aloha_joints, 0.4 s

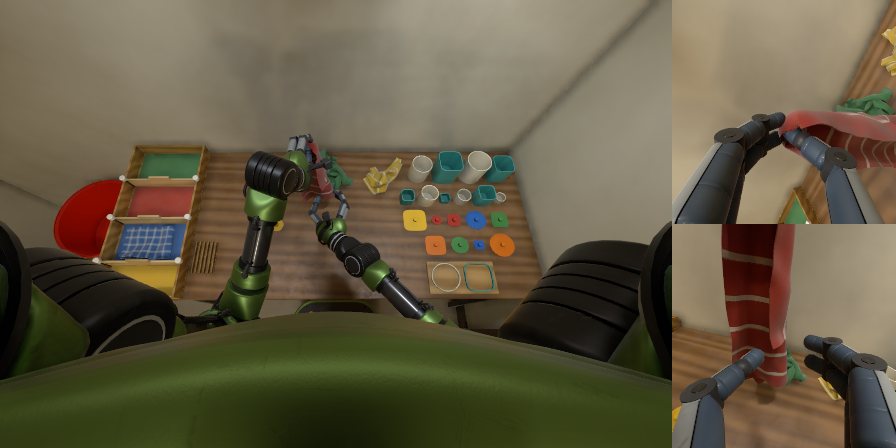R joints -42 -21 103 31 -11 54, 462 26 269, 98 11 -18, 16 -96 25, 42, tips 0 -30 146, 12 29 147, -12 29 147. L joints -21 -6 134 3 -97 26, 531 77 437, 92 -11 -37, -38 -25 -89, 0, tips 0 6 146, 12 -7 148, -12 -7 148. Torso joints 836. Base. Head 0 69. Camera 88 0 1015, 36 0 -93, 0 -100 0
[-0.364, -0.108, 2.347, 0.061, -1.696, 0.453, 0.00, 0.000, 0.006, 0.146, 0.012, -0.007, 0.148, -0.012, -0.007, 0.148, -0.726, -0.372, 1.797, 0.538, -0.184, 0.936, 0.33, 0.000, -0.030, 0.146, 0.012, 0.029, 0.147, -0.012, 0.029, 0.147, 0.836, 0.000, 0.000, 0.000, 0.000, 1.200]

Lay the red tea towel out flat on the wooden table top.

[-0.365, -0.108, 2.347, 0.061, -1.696, 0.453, 0.00, 0.000, -0.002, 0.143, 0.012, 0.002, 0.145, -0.012, 0.000, 0.145, -0.737, -0.298, 1.735, 0.266, -0.168, 1.196, 0.33, 0.000, -0.030, 0.146, 0.012, 0.029, 0.147, -0.012, 0.029, 0.147, 0.836, 0.000, 0.000, 0.000, 0.000, 1.199]
